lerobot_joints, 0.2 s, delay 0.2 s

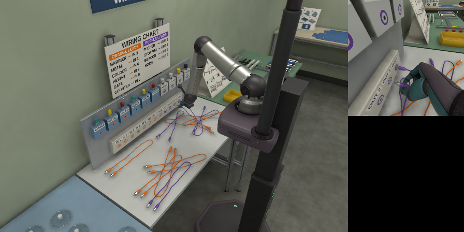R joints 17 74 0 92 41 -33 45, 601 -207 80, 59 11 -80, 0 -99 -14, 2, tips 16 35 124, 16 58 126, 7 45 63, -10 43 56, -22 42 51. Torso joints 932. Base. Camera -253 1022 1055, 49 -66 -58, -80 -59 0
{"j1.pos": 16.6, "j2.pos": 74.2, "j3.pos": 0.4, "j4.pos": 91.9, "j5.pos": 40.8, "j6.pos": -32.8, "j7.pos": 44.6, "grip.pos": 2, "thumb_x.pos": 16.4, "thumb_y.pos": 35.2, "thumb_z.pos": 124.2, "index_x.pos": 15.7, "index_y.pos": 58.4, "index_z.pos": 125.9, "middle_x.pos": 6.8, "middle_y.pos": 45.2, "middle_z.pos": 62.8, "ring_x.pos": -9.9, "ring_y.pos": 42.6, "ring_z.pos": 55.9, "little_x.pos": -22.0, "little_y.pos": 41.9, "little_z.pos": 50.8, "t1.pos": 931.8, "forward.pos": 0.0, "left.pos": 0.0, "turn_left.pos": 0.0}

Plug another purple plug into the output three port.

{"j1.pos": 16.1, "j2.pos": 74.5, "j3.pos": 0.1, "j4.pos": 90.8, "j5.pos": 41.9, "j6.pos": -32.2, "j7.pos": 43.9, "grip.pos": 0, "thumb_x.pos": 18.4, "thumb_y.pos": 48.3, "thumb_z.pos": 120.2, "index_x.pos": 17.7, "index_y.pos": 46.4, "index_z.pos": 121.9, "middle_x.pos": 6.8, "middle_y.pos": 45.3, "middle_z.pos": 62.8, "ring_x.pos": -10.8, "ring_y.pos": 43.4, "ring_z.pos": 56.0, "little_x.pos": -21.7, "little_y.pos": 41.9, "little_z.pos": 50.7, "t1.pos": 931.8, "forward.pos": 0.2, "left.pos": 0.0, "turn_left.pos": 0.0}
